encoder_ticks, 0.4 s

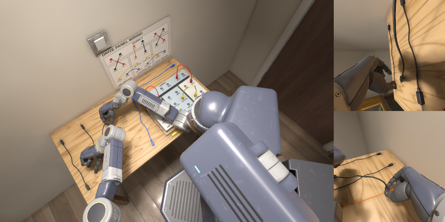R joints 46 29 -29 84 49 -76 -1, 553 -259 52, 1 52 -86, 100 -2 0, 0, tips 15 37 124, 16 59 125, 7 45 63, -10 43 56, -22 42 51. L joints -20 74 -96 50 32 -96 59, 556 -37 54, 4 64 -76, -100 5 0, 10, tips 15 -29 124, 16 -65 126, 6 -44 74, -10 -40 66, -22 -39 60. Torso joints 553. Base. Camera 154 71 957, 11 -44 -89, -98 -18 -3
2568,2383,1713,3006,2600,1179,2040,0,15,37,124,16,59,125,7,45,63,-10,43,56,-22,42,51,1824,2894,959,2616,2417,961,2714,10,15,-29,124,16,-65,126,6,-44,74,-10,-40,66,-22,-39,60,553,0,0,2048

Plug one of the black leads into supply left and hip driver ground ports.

2586,2349,1730,3019,2623,1178,2040,0,16,45,122,17,51,123,7,45,63,-10,43,56,-21,42,51,1824,2893,959,2615,2416,961,2713,10,15,-29,124,15,-65,125,6,-44,74,-10,-40,66,-21,-39,60,553,0,0,2048
